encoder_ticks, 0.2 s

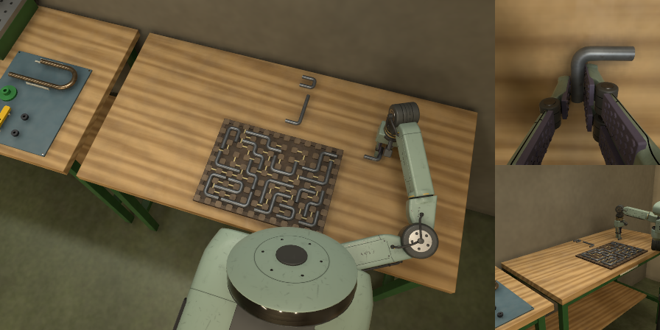R joints 69 100 -78 92 -79 102 -154, 717 -201 21, 0 -1 -100, 2 100 -1, 13. Torso joints 578. Base. Camera 8 12 1332, 36 15 -92, 31 -95 -3
2835,3189,1163,3097,1145,3205,296,13,578,0,0,2048

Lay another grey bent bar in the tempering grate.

2832,3199,1171,3088,1155,3214,295,0,579,0,0,2048
